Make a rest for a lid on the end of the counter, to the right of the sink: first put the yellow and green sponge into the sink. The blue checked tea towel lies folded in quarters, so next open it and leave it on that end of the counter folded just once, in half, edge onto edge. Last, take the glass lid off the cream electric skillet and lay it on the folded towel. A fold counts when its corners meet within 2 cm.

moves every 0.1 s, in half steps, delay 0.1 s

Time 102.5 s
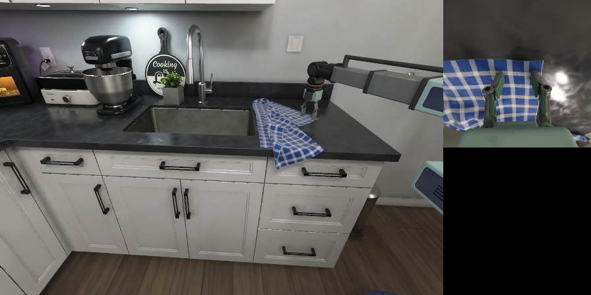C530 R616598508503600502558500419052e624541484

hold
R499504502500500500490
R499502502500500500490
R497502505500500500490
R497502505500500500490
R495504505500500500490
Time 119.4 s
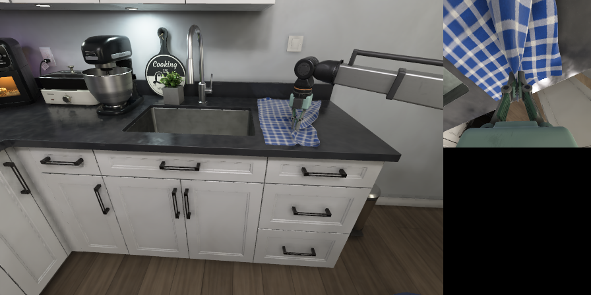C530 R578587447502600503584500445002e597532431

R529442479500488500500
R544428473500484500500
R560426469500480500500
R571428465500478500500
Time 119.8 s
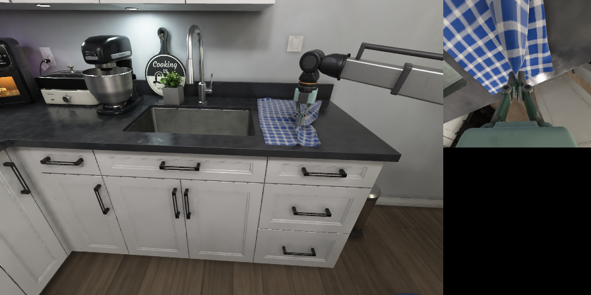C530 R582579444502600503586500450002e601526428

R581440465500476500500
R588452465500474500500
R592470464500474500500
R598486464500476500500
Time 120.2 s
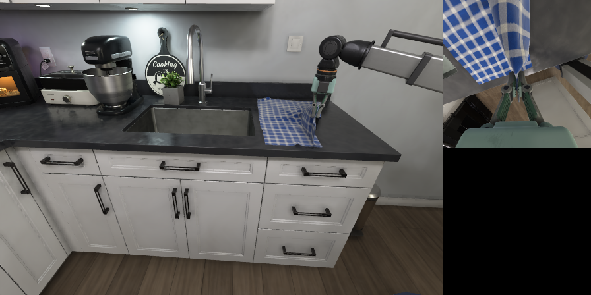C530 R594569439501600503592500461002e613517422

R600504465500476500500
R601516467500476500500
R595532469499476498500
R589546471499478498500
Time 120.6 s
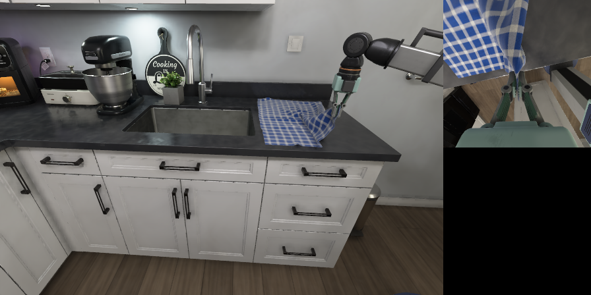C530 R610568433500600503597501474002e629517416

R584558472499480498500
R580566473500482500500
R572576476500484500500
R563582480502486499500
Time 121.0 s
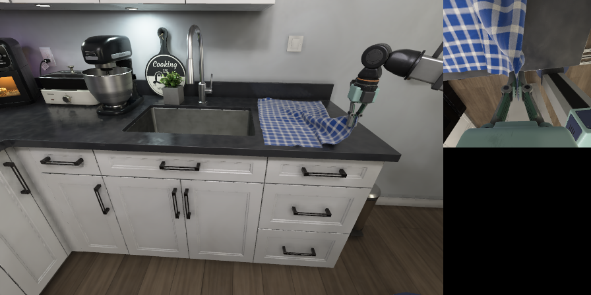C530 R624576428500600503599500486002e642524410

R548576485502488499500
R536562488
R521540492500494500500
hold
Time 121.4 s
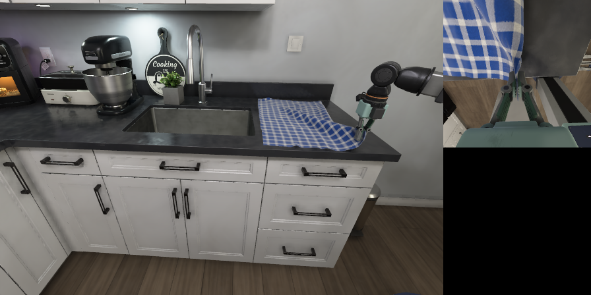C530 R633589426500600504600500493002e651534406

hold
hold
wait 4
R496500501 B500498500
R490500501 B500496500
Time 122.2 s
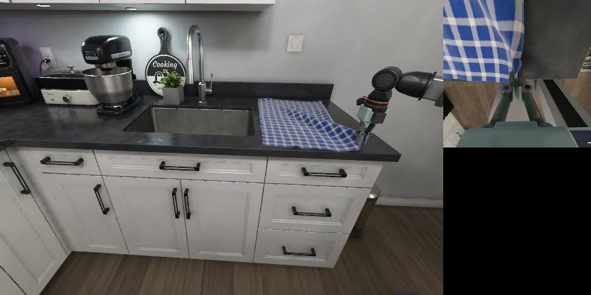C530 R634591425500600504600500495002e652536406

R484500500 B500493500
R477500500 B500491500
R473500501 B500488500
R469500502 B500486500
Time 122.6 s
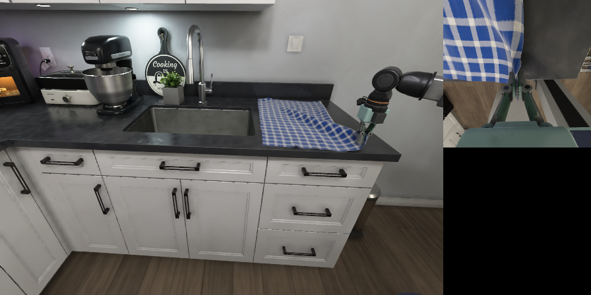C530 R634591425500600504600500495002e652536406

R465500502 B500485500
R461500503 B500485500
R459500501 B499484500
R459500503 B499484500
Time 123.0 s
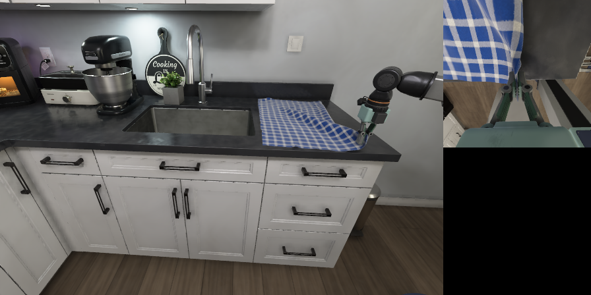C530 R635591425500600504600500495002e653536406

R459498501 B500484500
R459500503 B501484500
R461500503 B500485500
R467500501 B500487500
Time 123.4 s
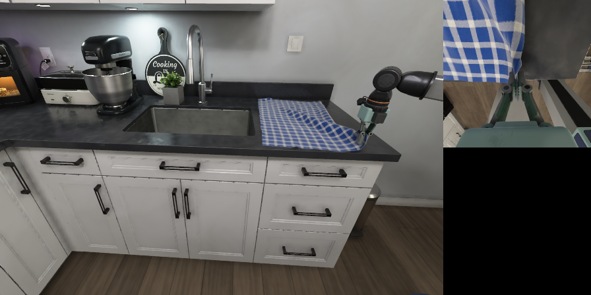C530 R635591425500600504600500495002e654536407

R471500500 B500489500
R474502503 B500491500
R482500501 B500493500
R486500502 B500496500
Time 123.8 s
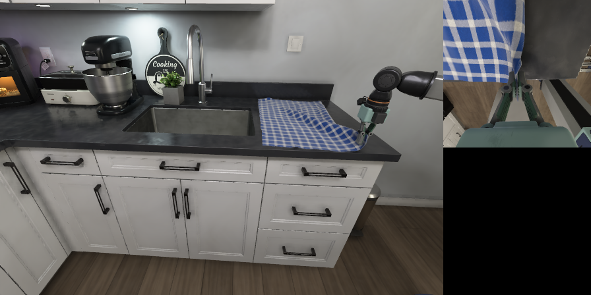C530 R635591425500600504600500495002e654536407

hold
hold
hold
hold
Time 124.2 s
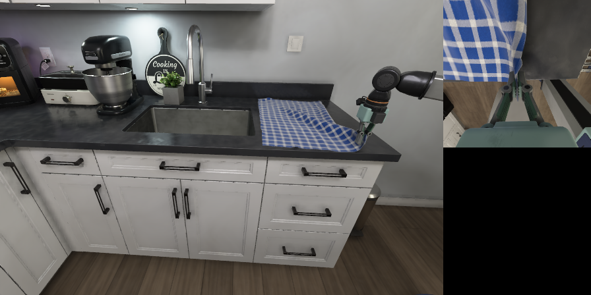C530 R634591425500600504600500495002e653536407

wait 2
R503506489496500499500
R506512477492500500500
R510520468490500501500
R507524467490500501500
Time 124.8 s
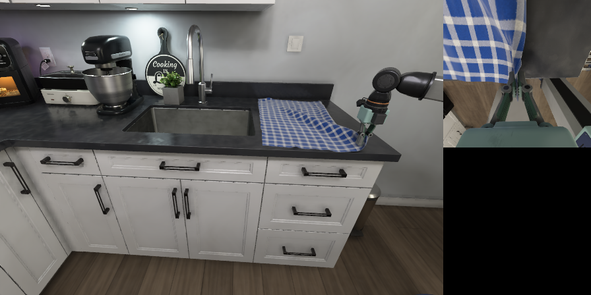C530 R634592423500600501600500495002e654537407

R501526475492500500500
R498526486494500500515
R503520495
R514510498500500500531
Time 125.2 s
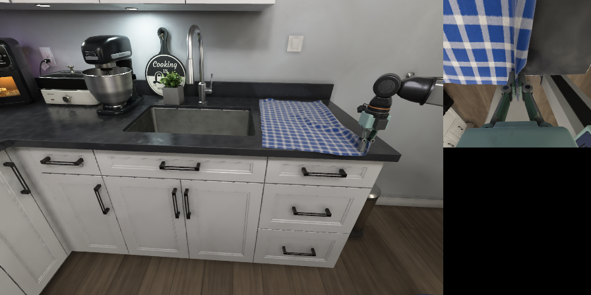C530 R635597419500600497600500495009e655540406

R522502498500500500500
R525504499500500500520
R527504499
R527504499500500500524
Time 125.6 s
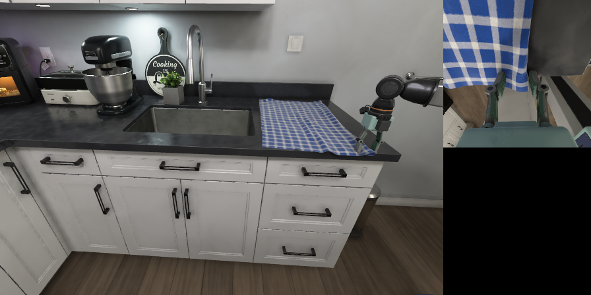C530 R638597419500600497600500494053e657541405

R527506499
R527508499
R520506498
R512500499
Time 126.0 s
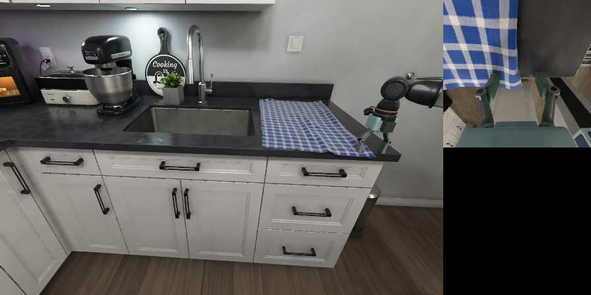C530 R642598419500600497600500494070e661542405

R504484501
R499466504
R485438513
R468422519
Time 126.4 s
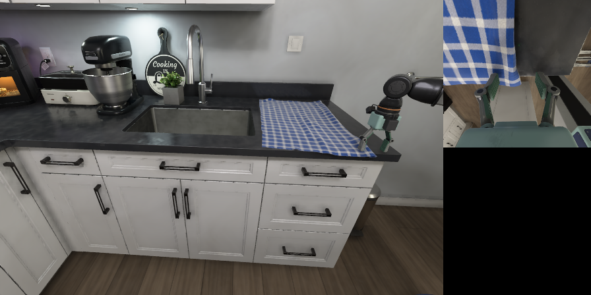C530 R643595419500600497600500494070e662540405

R434432531502502499500
R403458540502502499497
R380482546504502499500
R370496549504502499496
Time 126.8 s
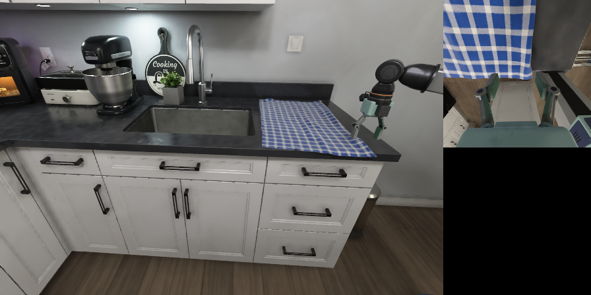C530 R633585424500600497600500494067e654532409

R370500549
R370502549502502501500
R369502550502502501500
R369502551504504501497
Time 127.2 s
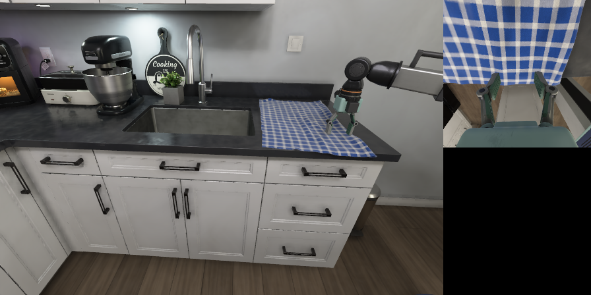C530 R612585432500600499600500493066e634531417

R369500550
R370500549
R370500549504502501500
R370500549
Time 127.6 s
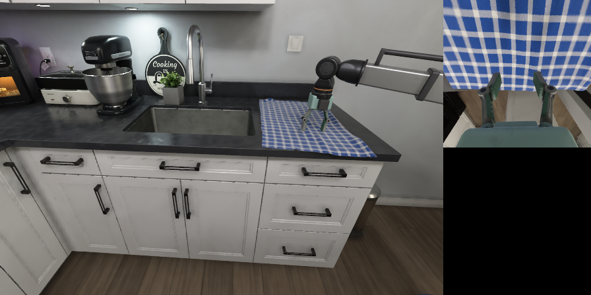C530 R590585440500600501600500491063e613531425

R374500548504502501500
R382500546502502501497
R405500537502502501500
R428502526
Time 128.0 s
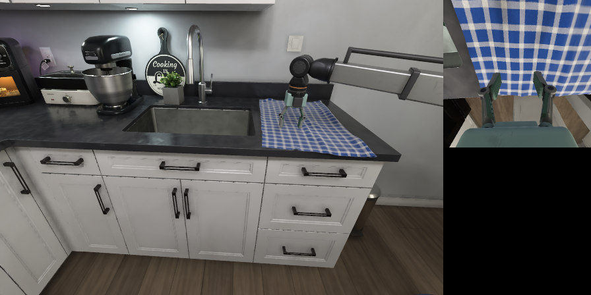C530 R570585448500600503599500490062e593530432

R458500514
R479500506
hold
R498500501
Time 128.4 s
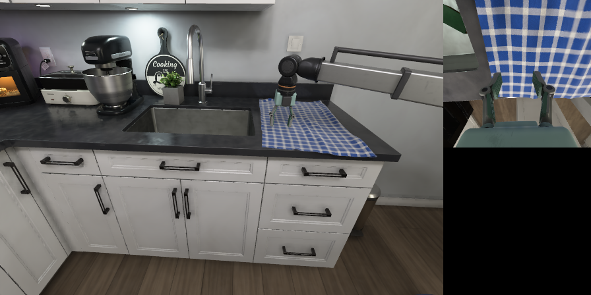C530 R563585451500600503599500490060e584531436

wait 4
R495510491
R490520480496500499500
R481536464494500500500
R477546455490500501500
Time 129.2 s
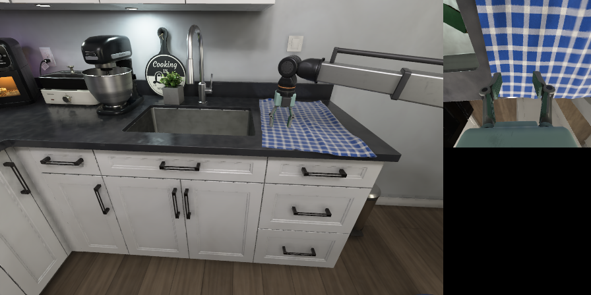C530 R562587450500600503599500490060e584532435

R477548455490500501500
R481544462
R487538477
R494534487498500501500
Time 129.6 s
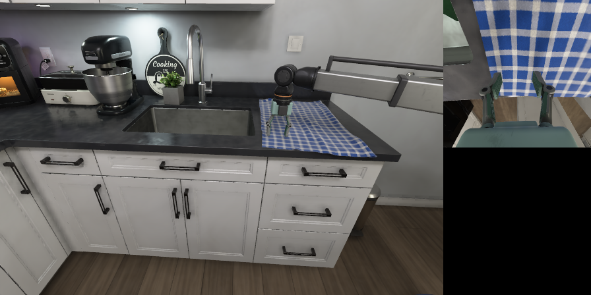C530 R559594443500600498599500490060e580538431

R497524497
R499512496
R500504485
R501504473498498501500
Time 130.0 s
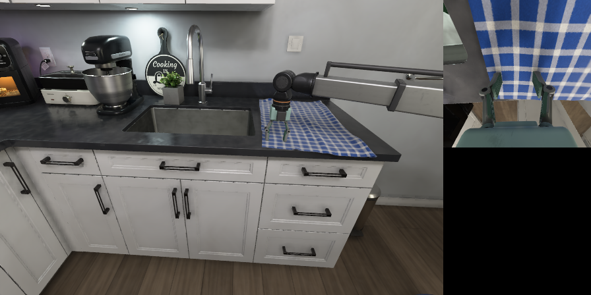C530 R558598441499600497599500490060e580542430

R503504458498496501500
R502504449500494500500
R502504448500492500500
R501504452
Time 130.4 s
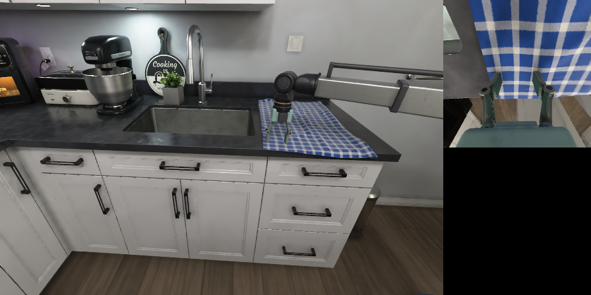C530 R558598436499600497600500491060e580542426

R501504466
R501502481
R500494492
R501484496
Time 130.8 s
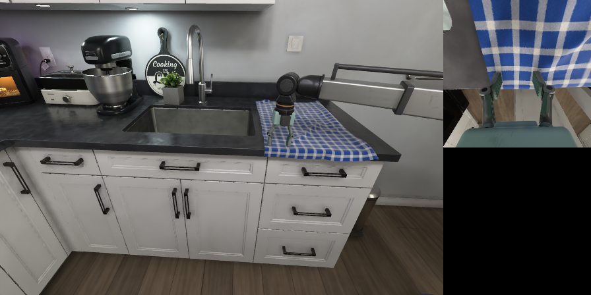C530 R558598430499600497600500494060e581542420

R501466496
R500452494
R498450494
R498460494499498498500
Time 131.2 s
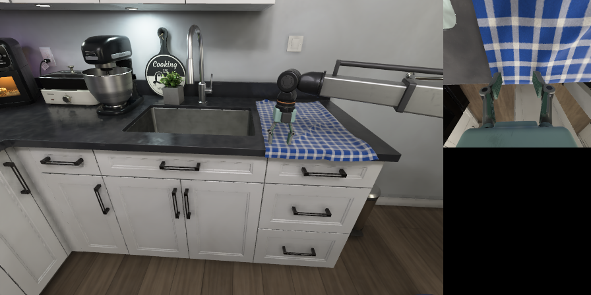C530 R558594429499600497600500494060e581538419

R498476494503494495500
R497486490506490492497
R496494485513484486500
R496498478517478481496
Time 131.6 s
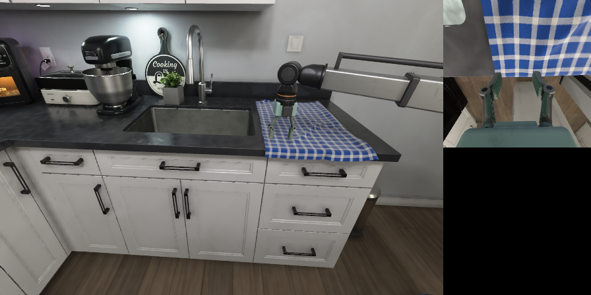C530 R558588428501600498600499496060e580533418

R495500474523472477500
R494500473524470475500
R492498473526468474500
R492496473525468472497
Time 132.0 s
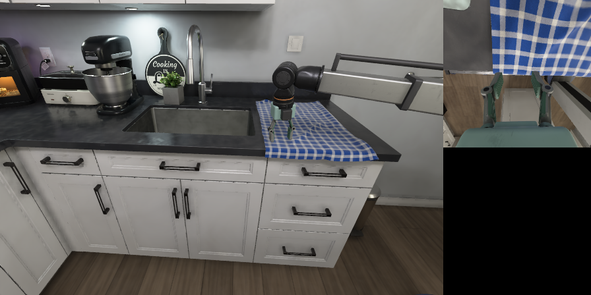C530 R557588424512599510599487509056e573534409

R492496473525468472500
R492496471525470472500
R492498471526470474500
R492498471526468474496
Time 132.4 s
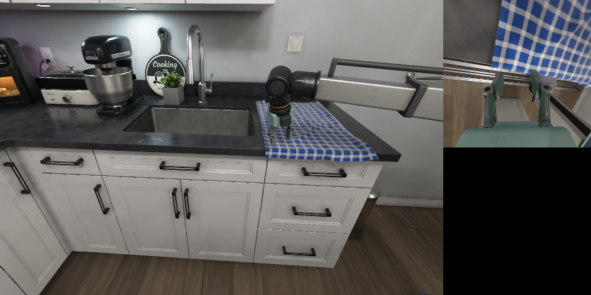C530 R556588420524593527592470523053e566536397

R492498471525468472500
R492500473525468472500
R491502476525468472500
R492502477526468474497
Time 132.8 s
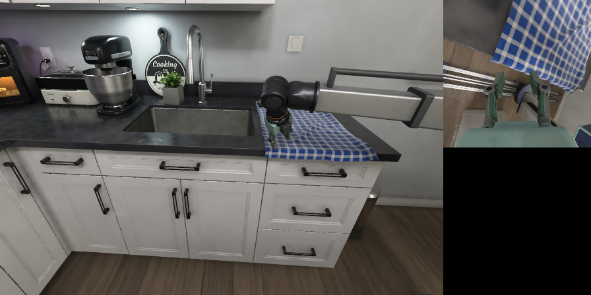C530 R555587415531584544581452533049e561540384

R492504477526468474500
R492506479526468474500
R492510479525468472500
R491510482527468472500
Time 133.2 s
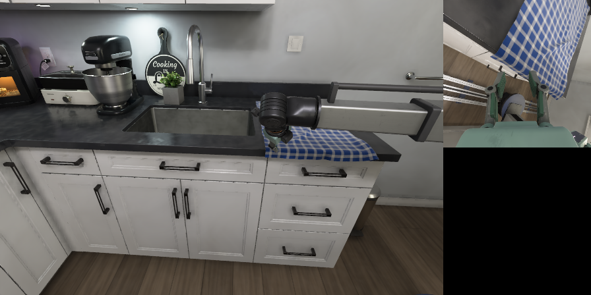C530 R553588412533572561566436539046e559547372

R491512482525468472500
R490512486526468474497
R490514486526468474500
R490518488526468474500
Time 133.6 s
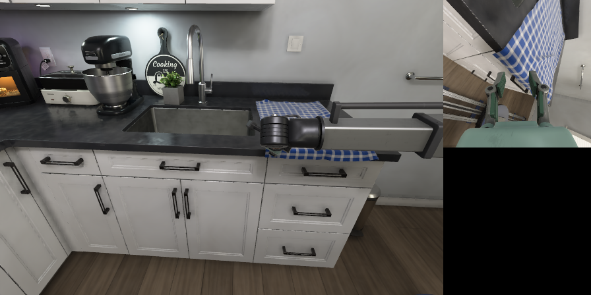C530 R552590409531556577548421539046e559556362

R491520490525468472496
R491520490525468472500
R490522493525468472500
R490524493526468474500
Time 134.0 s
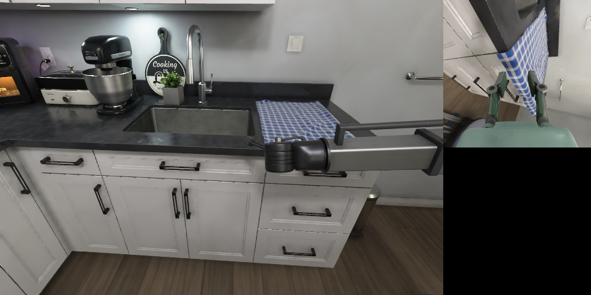C530 R550593407523540588529410533042e562567354

R490524493526470474500
R492524492525472476500
R492518494519476480500
R495514495515482485500
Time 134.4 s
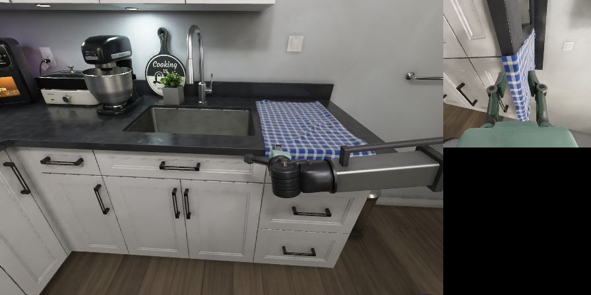C530 R549596406512524596510403523042e566578349

R498508499508488492500
hold
R500502500501498498500
hold
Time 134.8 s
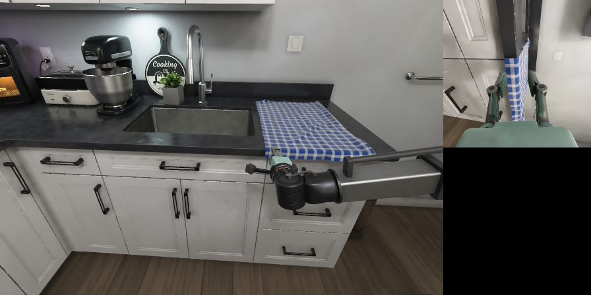C530 R548598406505518598502402517042e569583348

hold
hold
R499506504504500501500
R499514511510500499500
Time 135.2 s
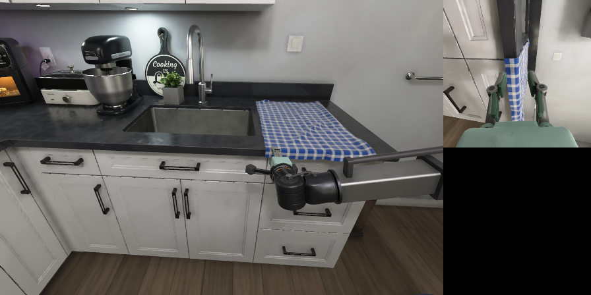C530 R548598406505517598501401517042e569583348

R498528521520500498500
R497538528529500498500
R498542530533500499500
R500540529533500499500
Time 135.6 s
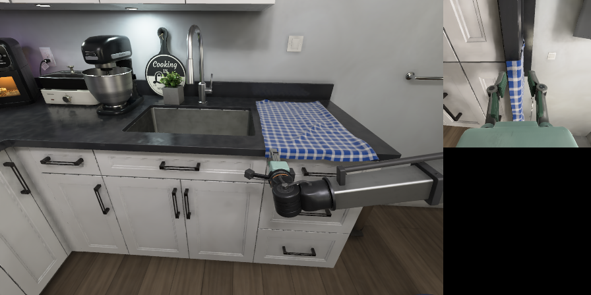C530 R548603409505506600500400506042e569591350

R499528527525500499500
R499518527516500500500
R500510529
R502504531
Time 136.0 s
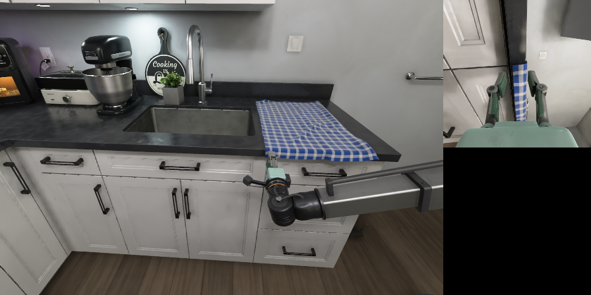C530 R548607413506492600500400492042e568603354

R503500532
R502498529
R500498521
hold
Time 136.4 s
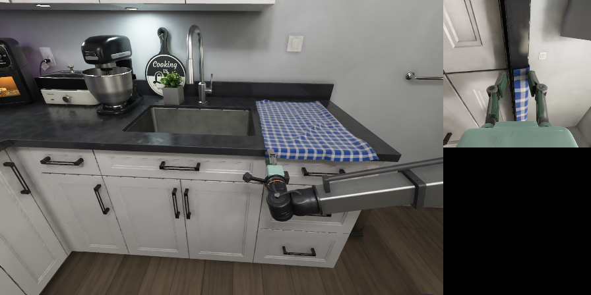C530 R548607418506492599500400492042e568604358

R501492502
R501484498
R501474496
R499468496
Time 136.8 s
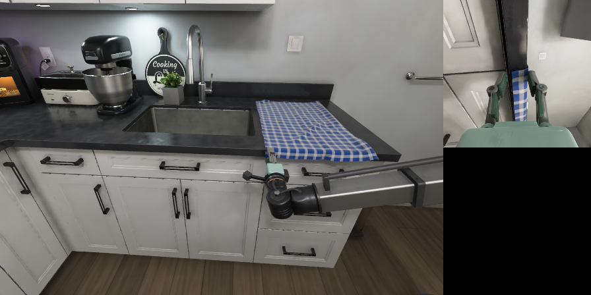C530 R548606419506492600500400492042e568603359

R499464496
R499464498
R501464498
R499466498
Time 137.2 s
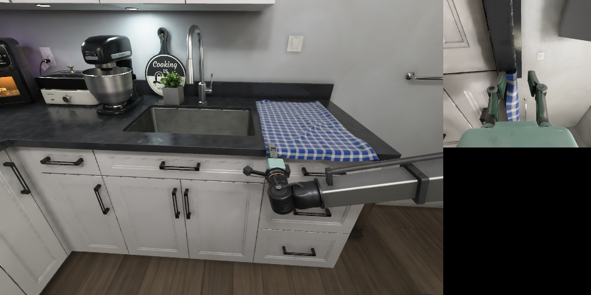C530 R548600418506492600500400492042e568598359

R499474498
hold
hold
hold
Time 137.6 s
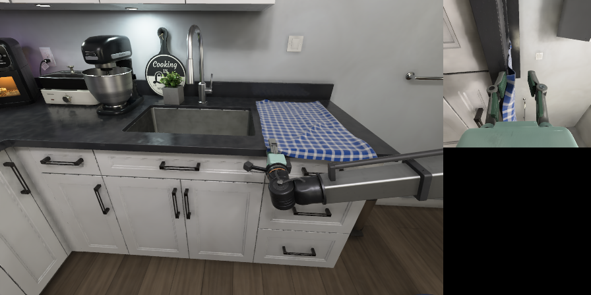C530 R548596418506492600500400492042e569594358

hold
R500490500
R501482502
R502474506
R501476512
R501482518
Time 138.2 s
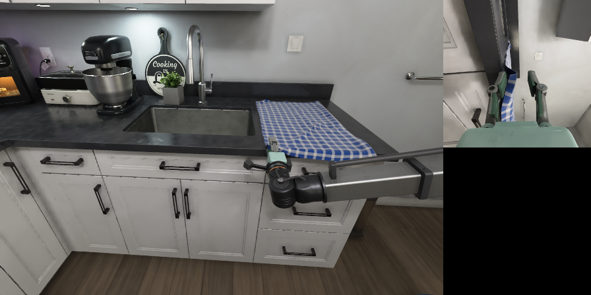C530 R548594418506492600500400492042e569592359

R500490521
R500496516
R501500510500500500484
R501506504
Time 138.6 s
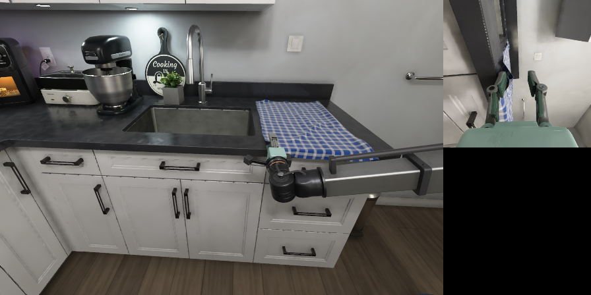C530 R548592421506492600500400492042e569590361

R501512502500500500470
R500518500
R500520500500500500480
R501518502
